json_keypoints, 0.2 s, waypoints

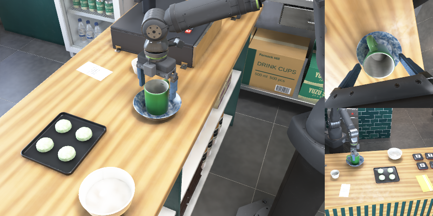R 537 -256 90, 0 0 -100, -57 82 0, 110. Camera 791 495 729, -25 -69 -67, -94 35 -1
{"arm": {"points": [536.5, -255.4, 209.6, 573.8, -309.0, 89.7, 499.4, -202.5, 89.4]}}

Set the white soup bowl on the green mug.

{"arm": {"points": [536.9, -257.6, 236.6, 574.0, -311.2, 116.7, 499.7, -204.7, 116.4]}}
